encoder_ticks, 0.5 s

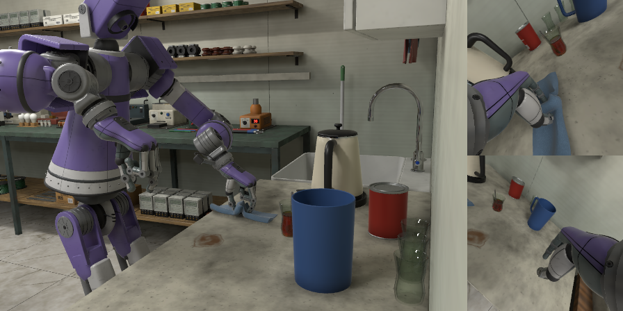R joints 86 95 -80 121 77 -49 19, 389 -371 205, 0 0 -100, 98 20 0, 11, tips 15 28 124, 15 65 125, 7 43 74, -10 40 66. L joints 47 36 -71 117 10 -85 77, 400 78 15, 0 -1 -100, -100 -9 0, 16, tips 15 -25 123, 16 -68 124, 6 -44 67, -10 -40 59. Torso joints 527. Camera 888 -1010 415, -42 89 -20, 91 42 -4
3023,3128,1134,3420,2929,1487,2260,11,15,28,124,15,65,125,7,43,74,-10,40,66,2586,2454,1238,3374,2162,1080,2928,16,15,-25,123,16,-68,124,6,-44,67,-10,-40,59,527

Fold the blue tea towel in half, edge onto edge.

3023,3128,1134,3420,2929,1487,2260,11,15,28,124,14,66,125,6,43,74,-10,41,66,2609,2456,1263,3408,2200,1035,2910,40,15,-9,125,15,-84,126,6,-44,74,-10,-40,65,527
